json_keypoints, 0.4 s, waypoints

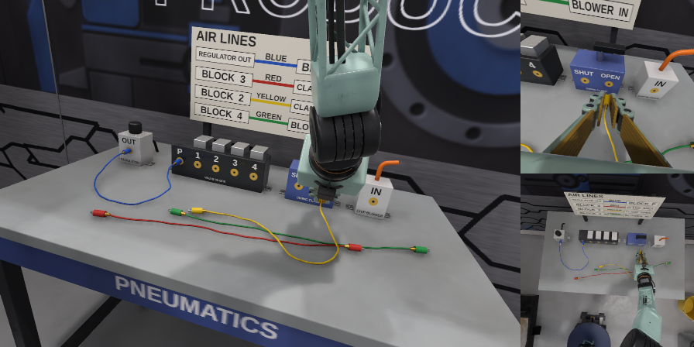R 955 -404 932, 76 0 -65, 0 -100 1, 13. Camera 271 -383 1241, 90 20 -38, 26 -96 11
{"arm": {"points": [864.4, -403.8, 1009.9, 955.3, -387.4, 931.4, 955.4, -420.7, 931.6]}}

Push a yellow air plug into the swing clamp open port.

{"arm": {"points": [873.3, -404.2, 1009.8, 964.6, -393.9, 932.1, 964.7, -413.9, 932.1]}}
